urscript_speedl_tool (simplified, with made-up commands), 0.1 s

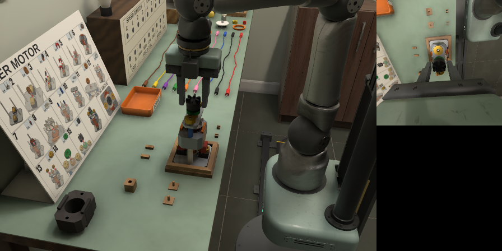R 11 421 687, 0 100 1, 98 0 -22, 40. Camera 597, 0 58 81, 100 0 0

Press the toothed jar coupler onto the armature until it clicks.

speedl(in_tool([0.020, 0.037, -0.171, 0.00, 0.00, 0.00]), a=5)
rq_move(161)
